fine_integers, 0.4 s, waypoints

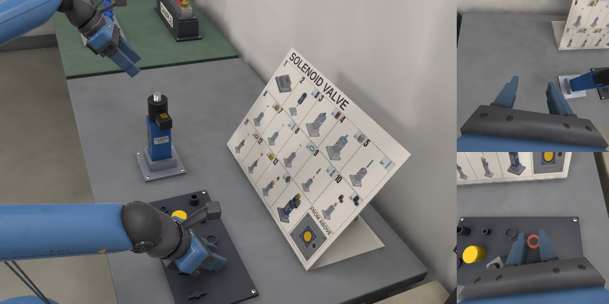R 528 -219 26, 64 8 -76, 13 -99 0, 26. L 535 301 177, 61 -21 -76, -33 -95 0, 58. Base. Camera 284 -674 709, 38 68 -63, 90 -44 7
52760,-21853,2621,-29046,-1821,-10604,2601,53498,30081,17667,28056,-4676,10268,5796,0,0,0

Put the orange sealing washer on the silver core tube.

52623,-10173,13350,-27226,-6719,-9955,0,53540,30042,17629,28055,-4683,10265,5796,10,11,1
